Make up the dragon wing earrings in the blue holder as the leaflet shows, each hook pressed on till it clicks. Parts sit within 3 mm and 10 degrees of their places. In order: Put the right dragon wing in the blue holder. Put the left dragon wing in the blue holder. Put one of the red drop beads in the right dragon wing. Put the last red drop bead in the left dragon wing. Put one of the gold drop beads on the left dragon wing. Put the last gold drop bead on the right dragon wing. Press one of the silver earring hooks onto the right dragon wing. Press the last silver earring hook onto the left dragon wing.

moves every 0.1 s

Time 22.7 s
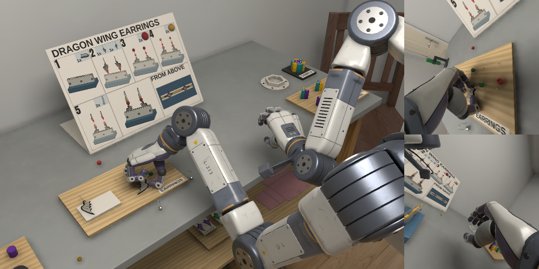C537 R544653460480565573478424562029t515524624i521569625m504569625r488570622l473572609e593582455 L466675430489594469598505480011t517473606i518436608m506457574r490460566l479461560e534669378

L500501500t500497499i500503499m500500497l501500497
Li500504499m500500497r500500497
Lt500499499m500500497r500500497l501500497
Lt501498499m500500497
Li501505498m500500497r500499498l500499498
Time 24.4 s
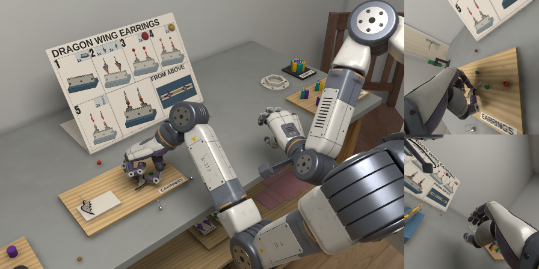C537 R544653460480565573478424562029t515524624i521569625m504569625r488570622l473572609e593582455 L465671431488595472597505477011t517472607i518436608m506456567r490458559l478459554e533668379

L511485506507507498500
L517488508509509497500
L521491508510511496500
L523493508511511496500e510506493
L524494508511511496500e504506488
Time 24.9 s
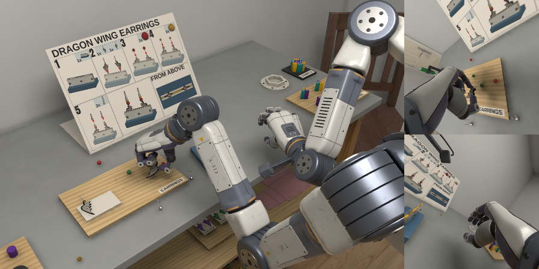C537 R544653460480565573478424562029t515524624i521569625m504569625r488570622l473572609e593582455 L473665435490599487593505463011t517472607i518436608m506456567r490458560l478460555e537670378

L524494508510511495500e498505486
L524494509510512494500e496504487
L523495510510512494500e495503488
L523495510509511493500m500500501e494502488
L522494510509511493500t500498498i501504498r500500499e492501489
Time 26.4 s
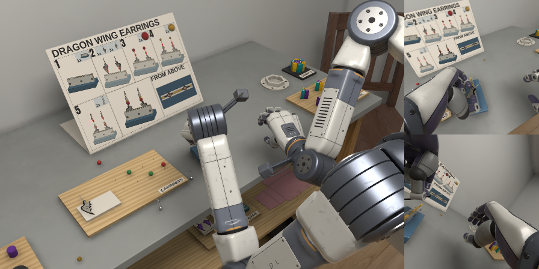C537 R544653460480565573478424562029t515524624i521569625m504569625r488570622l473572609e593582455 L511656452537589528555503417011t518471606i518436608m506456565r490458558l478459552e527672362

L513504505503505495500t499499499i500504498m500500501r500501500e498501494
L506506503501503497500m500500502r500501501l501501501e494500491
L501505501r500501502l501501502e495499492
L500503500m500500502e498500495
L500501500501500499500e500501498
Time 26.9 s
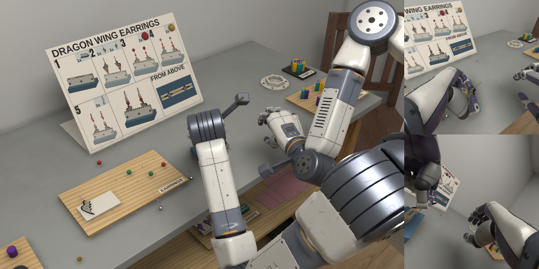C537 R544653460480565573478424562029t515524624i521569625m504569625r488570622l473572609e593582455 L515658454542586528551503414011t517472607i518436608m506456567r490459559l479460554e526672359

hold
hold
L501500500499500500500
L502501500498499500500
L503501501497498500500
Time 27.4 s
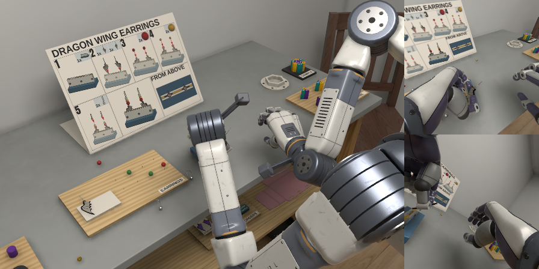C537 R544653460480565573478424562029t515524624i521569625m504569625r488570622l473572609e593582455 L515658454543586528551502414011t517472607i518436608m506456568r490459560l479460554e526672360

L503501501497498500500
L503502500497498501500
L503503500
L502502500500500500500
L501502500501500498500
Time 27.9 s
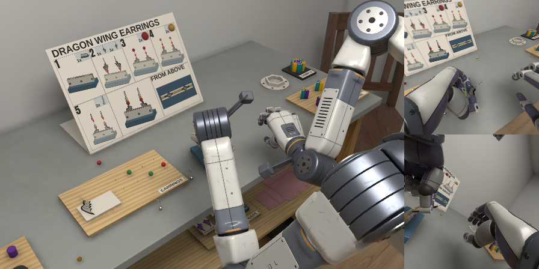C537 R544653460480565573478424562029t515524624i521569625m504569625r488570622l473572609e593582455 L517659454541587526553499415011t517472607i518436608m506456568r490459560l479460554e526672361

L499501500502500496500
L497500499503500493500
L496499498505500490500
L495500498506500488500
L495500498507500488500
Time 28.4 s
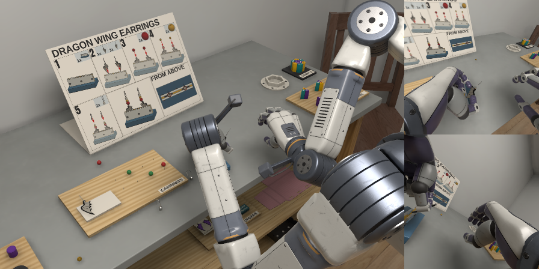C537 R544653460479565573478424562029t515524624i521569625m504569625r488570622l473572609e593582455 L516659454553579531553498415011t517472607i518436608m506456568r490459560l479460554e529673359

L495500498508500487500e500502486
L494501497508500486500e498501483
L493502496508500485500e503502488
L494503496508500485500
L495503497508500485500
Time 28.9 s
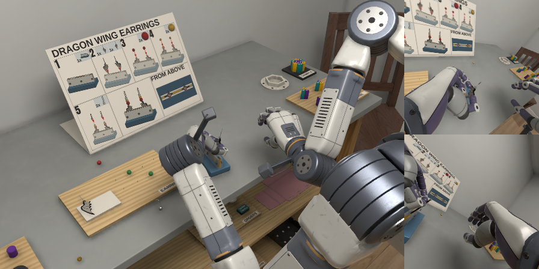C537 R544653460479565573478424562029t515524624i521569625m504569625r488570622l473572609e593582455 L514659453571557541552497415011t517472607i518436608m506456568r490459560l479460554e531675353

L495503498507500486500e503502490
L495504498507500487500e498501487
L496505498505500490500
L498505498504499493500
L500504499502499496500
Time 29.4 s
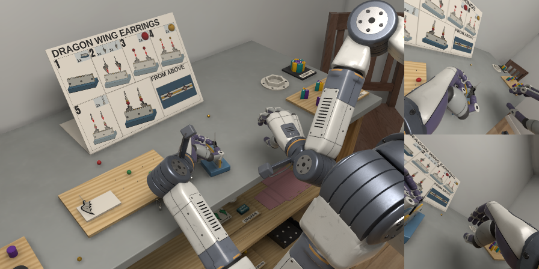C537 R544653460480565573478424562029t515524624i521569625m504569625r488570622l473572609e593582455 L512660452580537547552496414011t517472606i518436608m506456568r490459560l479460554e533676349

L500505500501500498500
L500505501
L500505501
L500505500
L500504500
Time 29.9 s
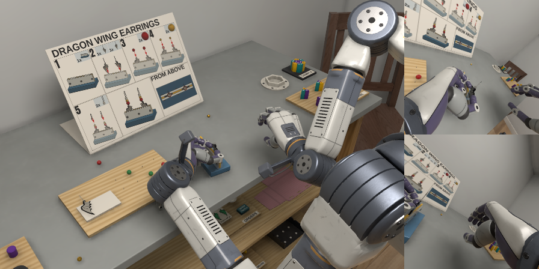C537 R544653460480565573478424562029t515524624i521569625m504569625r488570622l473572609e593582455 L512663452581535547552496414011t517472606i518436608m506456568r490459560l479460554e534676349

L501503500
hold
hold
hold
Li500502499
Lt500499500i500501500
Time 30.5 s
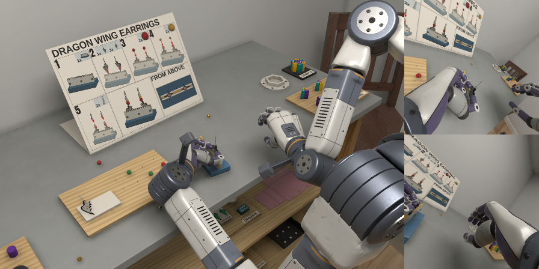C537 R544653460480565573478424562029t515524624i521569625m504569625r488570622l473572609e593582455 L512663452581535547552495414011t517472606i518436608m506456568r490459560l479460554e535676349

Lt500502500i500498500
Lt500505500i500496500
Li499494499
Lm500501503r500500502l500500502
Lm500501505
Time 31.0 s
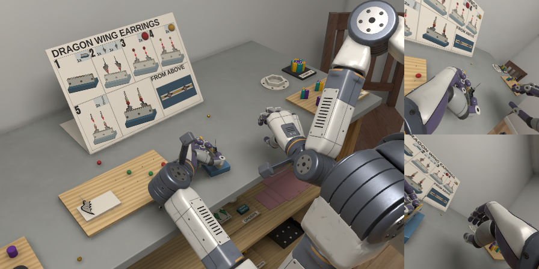C537 R544653460480565573478424562029t515524624i521569625m504569625r488570622l473572609e593582455 L512663452581535547552496414018t517476606i517430607m506456569r490459561l479460555e535676349

Lm500500505r500500502
L498499500r500500502l500500502
L494497498m500500502r500500502
L490492495499498502500r500500502l500500502
L488485492497494505500r500500502
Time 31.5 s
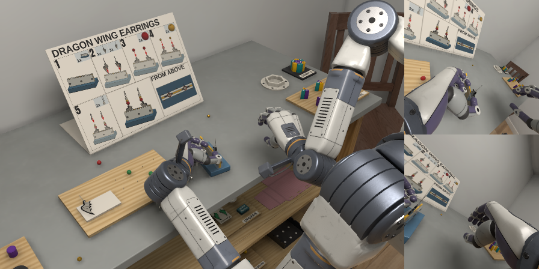C537 R544653460480565573478424562029t515524624i521569625m504569625r488570622l473572609e593582455 L509661451579537548554496416018t517476606i517430607m506457574r490459564l478460558e533676348

L484483489495489508500
L477487486492484511500r500501502l501501501
L472493483490481513500
L469497481488479513500l500501501e497498488
L469501480486478513500e498499492
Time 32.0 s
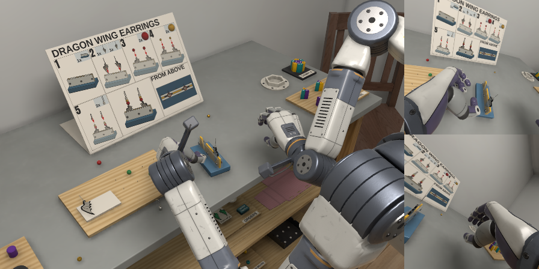C537 R544653460479565573478424562029t515524624i521569625m504569625r488570622l473572609e593582455 L495657442551561561578497438018t517476606i517430607m506457574r490460566l479461559e529674342

L469503480485477512500
L469504481484477511500
L469504483483478510500
L468504485482478509500
L466505485481477507500
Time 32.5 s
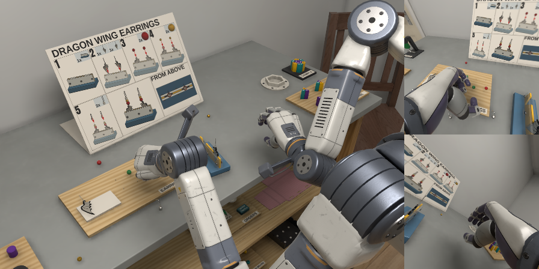C537 R544653460480565573478424562029t515524624i521569625m504569625r488570622l473572609e593582455 L477660432514584552597500475018t517476606i517430607m506457574r490460566l479461560e525673343

L466504484481477505500
L466502484481477504500
L467502484480478502500
L467504485480478500500
L466505484480477499500
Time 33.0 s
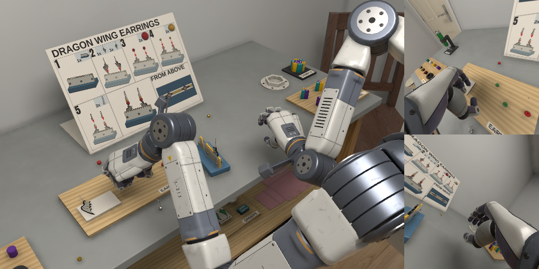C537 R544653460480565573478424562029t515524624i521569625m504569625r488570622l473572609e593582455 L458662423495597522599502516018t517476606i517430607m506457574r490460566l479461560e514666353

L466505484480477497500
L465504484480477496500e480478530
L464505485481477495500e495483544
L466508487483479494500e503484550
L469509489485482493500e498479542
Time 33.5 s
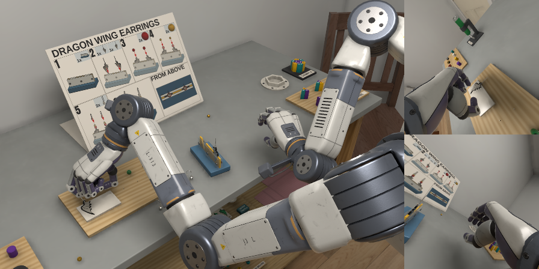C537 R544653460480565573478424562029t515524624i521569625m504569625r488570622l473572609e593582455 L440665413503599488585504553018t517476606i517430607m506457574r490460566l478461560e508657372

L475509491488486494500e492479527
L486509493492491496500e495487516
L495508496496496498500e500496508
L499504499
hold
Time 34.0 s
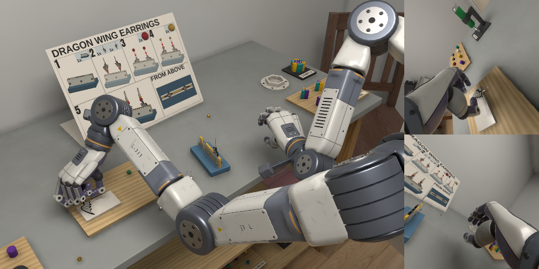C537 R544653460480565573478424562029t515524624i521569625m504569625r488570622l473572609e593582455 L435668410510597479579505562018t517476606i517430607m506457574r490460566l479461560e506651381

hold
hold
L500502500500499500500
L500503500e505501505
L500506501500499500500e507502507
L500509501500499500500e507502506
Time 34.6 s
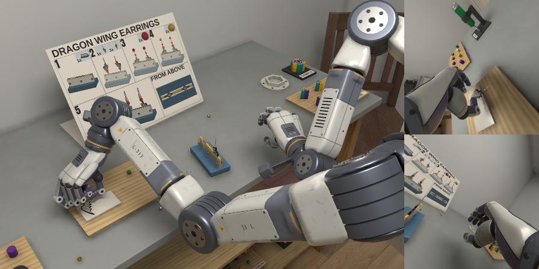C537 R544653460480565573478424562029t515524624i521569625m504569625r488570622l473572609e593582455 L435669410510597479578505562018t517476606i517430607m506457574r490460566l479461560e507651382

L500511501500498500500e506501506
L500510501500498500500e506501506
L500508502e506501506
L500505501500499500500e505501505
hold
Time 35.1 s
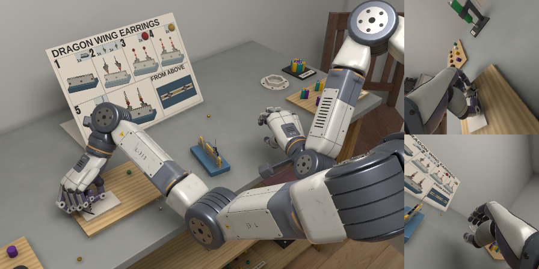C537 R544653460480565573478424562029t515524624i521569625m504569625r488570622l473572609e593582455 L435674411511597480576505565018t517476606i517430607m506457574r490460566l479461560e510652385

hold
hold
Lt501495500i501505500
hold
Li501505500
Li500505501
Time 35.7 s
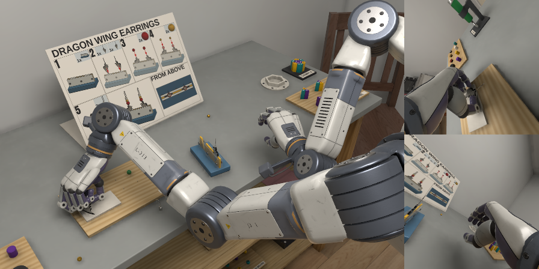C537 R544653460479565573478424562029t515524624i521569625m504569625r488570622l473572609e593582455 L435674411511597480576505565012t517472606i518435607m506457574r490460566l479461560e510652386

hold
L500501500t500502500i500501499
L500501500t500499499i500502498m500500498r500500498l500499498
Lt500498499m500500497r500500497l501500497
Lt500497500i500504499m500500497r500500497l501499497
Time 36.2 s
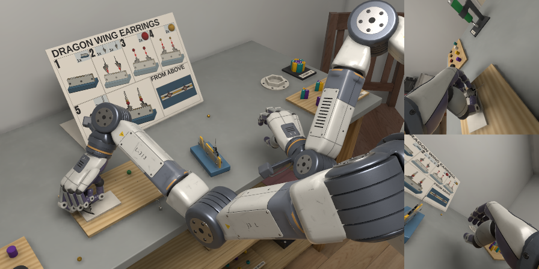C537 R544653460480565573478424562029t515524624i521569625m504569625r488570622l473572609e593582455 L435674411511597480576505565011t517472606i518436607m506457572r490460564l479461558e510652386

Lm500500497r500500497l501499497
Lt500497499m500500497r500500497
Li501505498m500500497r500500497l500500498
Lm500500497r500500497l500500498
L500500500
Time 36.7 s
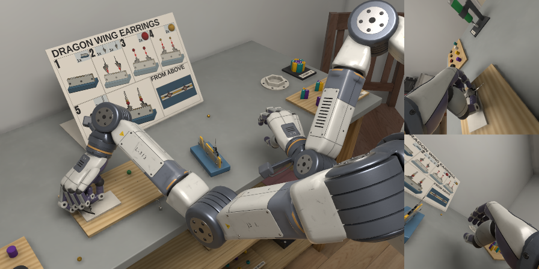C537 R544653460479565573478424562029t515524624i521569625m504569625r488570622l473572609e593582455 L435674411511597480576505565010t517472606i518436608m506457567r490460560l479460554e510652386

L499500500m500500497r500499498l500499498e503500503
L499498500e504500505
L500496500500501501500e505501505
L502491500501502501500m500499499r500499499e505501503
L504486502502504501500
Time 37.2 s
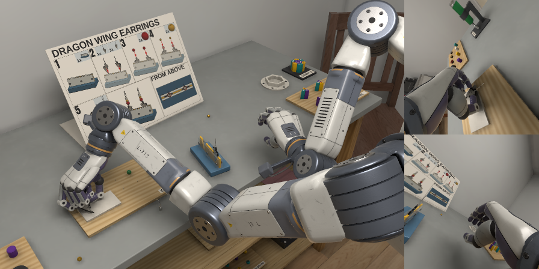C537 R544653460480565573478424562029t515524624i521569625m504569625r488570622l473572609e593582455 L435673411510597480577505564010t517472607i518436608m506456565r490459558l479459552e512652387

R500500500 L508484505502506502500
L514485510503509503500
L519488513505512503500
L521492515506514503500e515516492
L522495515506514503500e513516489
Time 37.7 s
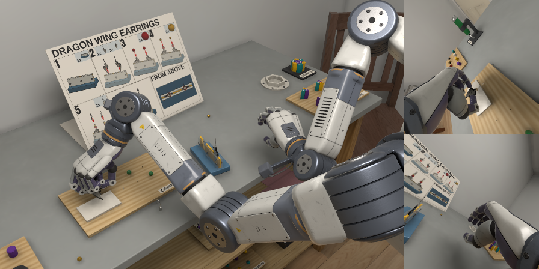C537 R544653460480565573478424562029t515524624i521569625m504569625r488570622l473572609e593582455 L443665416502599486587505549011t517471607i518436608m506456564r490458557l479459552e518657386

L522496515506514503500
L523496515507515502500
L523495515507515502500
L522495515507514502500
L522495515507514502500
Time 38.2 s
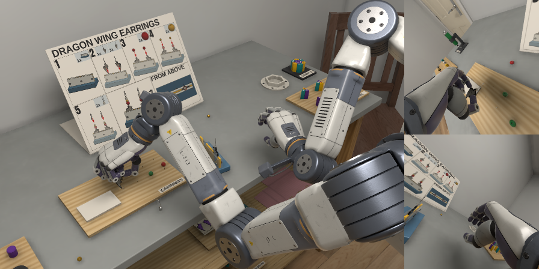C537 R544653460480565573478424562029t515524624i521569625m504569625r488570622l473572609e593582455 L454663425495600499597505525011t517471607i518436608m506456564r490458557l479459552e526664382

L522495516507514501500
L523496517507515500500
L522496517507515500500
L522497515507514500500
L521496514507514500500e506506491
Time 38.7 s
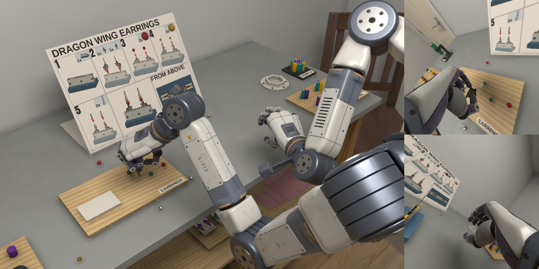C537 R544653460480565573478424562029t515524624i521569625m504569625r488570622l473572609e593582455 L466660434495599513600505500011t517471607i518436608m506456564r490458557l479459552e534668380

L520496514507514499500e498505487
L519495515507514499500e493504485
L519496516507514498500e492503486
L520496516507515498500e490502486
L520495516507515497500e489501487
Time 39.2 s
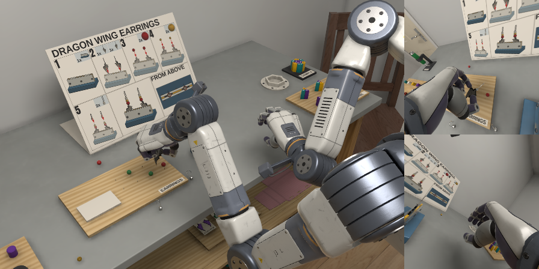C537 R544653460480565573478424562029t515524624i521569625m504569625r488570622l473572609e593582455 L476658442501597524597505477011t517471607i518436608m506456564r490458557l479459552e531670373

L519495516507515497500e489500488
L519495515507514497500e488499488
L520495514507514496500e487499487
L520496515507515496500e491499492
L519497516506515496500e498500498
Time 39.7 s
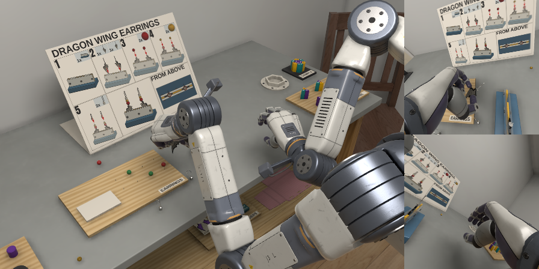C537 R544653460480565573478424562029t515524624i521569625m504569625r488570622l473572609e593582455 L488655451515593535587504450011t517471607i518436608m506456564r490458557l479459552e525670367

L519497517506515496500e498499500
L519496517506514495500e492497497
L520497516506514495500e491497497
L520496516505514494500e495497503
L519495518505514494500
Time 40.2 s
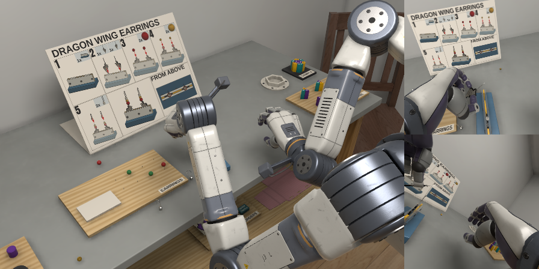C537 R544653460480565573478424562029t515524624i521569625m504569625r488570622l473572609e593582455 L499653460532587537571503430011t517471607i518436608m506456564r490458557l479459552e522668367

L519497518505514495500
L518501516504513495500
L514506512503511495500
L509511508503508496500
L505513504502506497500
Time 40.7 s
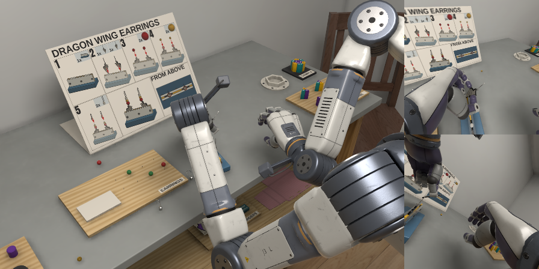C537 R544653460480565573478424562029t515524624i521569625m504569625r488570622l473572609e593582455 L507655468547581534555503416011t517471607i518436608m506456564r490458557l479459552e523668371

L502511501501504498500
L500506500501502499500
L500503500
hold
hold
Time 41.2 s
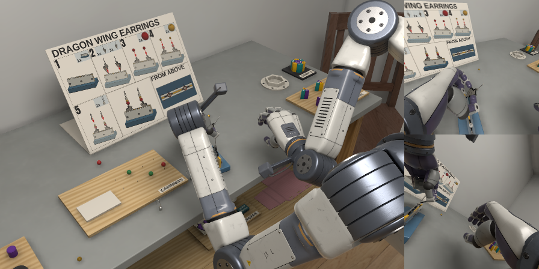C537 R544653460480565573478424562029t515524624i521569625m504569625r488570622l473572609e593582455 L508658468550580534552504414011t517471607i518436608m506456564r490458557l479459552e524669369

hold
L500501500501501500500
L500502499502502499500
L500503499502503498500
L500503499503503498500
L501503499
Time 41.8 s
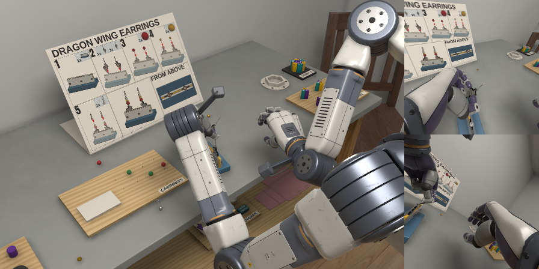C537 R544653460480565573478424562029t515524624i521569625m504569625r488570622l473572609e593582455 L508659468553578534549505413011t517471607i518436608m506456564r490458557l479459552e525669368

L502503500
L502502501501500499500
L500502501
L499502500502500496500
L498501499504500493500e495500491
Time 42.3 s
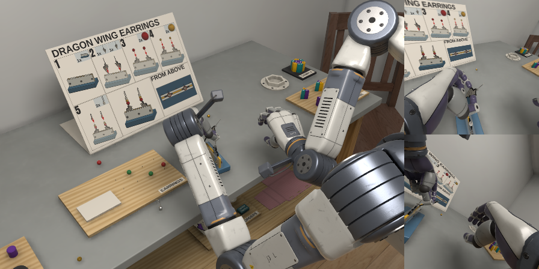C537 R544653460480565573478424562029t515524624i521569625m504569625r488570622l473572609e593582455 L509660468554576535548506413011t517471607i518436608m506456564r490458557l479459552e526670368

L497500498506500490500e493500487
L495499497506500488500
L495499498507500487500t499498498r499499500
L496500499508500486500
L496501498508500485500
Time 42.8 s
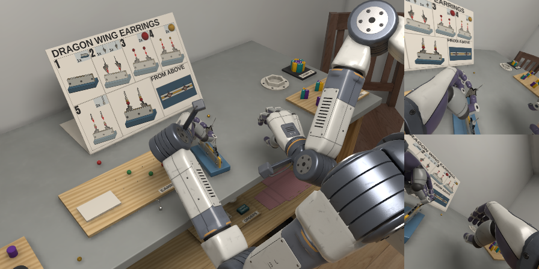C537 R544653460480565573478424562029t515524624i521569625m504569625r488570622l473572609e593582455 L507659467570557544549506413011t517471606i518436608m506456564r490458558l479459552e526671364

L496501497508500485500e502503492
L495502497508500486500e499502490
L494504496508500486500
L495504497507500486500e506503497
L497504498506500487500e502502494
